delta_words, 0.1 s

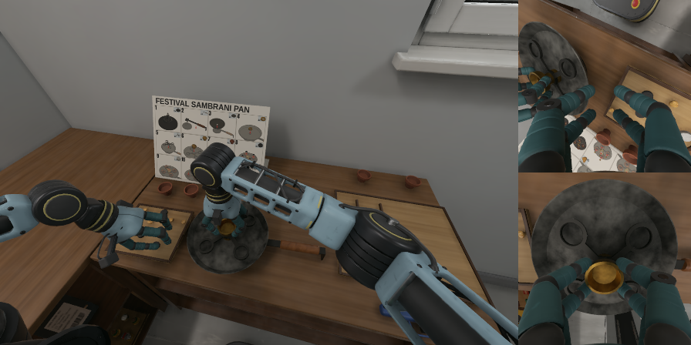R -84 487 284, 0 100 -1, 99 0 -10, 29, tips 19 -23 130, 19 22 131, -19 23 131, -19 -24 131. L -247 477 249, 42 89 18, -88 45 -13, 23, tips 19 19 131, 19 -20 131, -19 -19 131, -19 20 131. Base. Head 12 45. Camera 583, 0 71 71, 100 0 0

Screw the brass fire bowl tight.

R up 1 near 1 tipaway 0 open 4t500497500i500503500m500503500r500497500 L right 0 open 1t500500500i500500500m500499500r500500500 B500500500
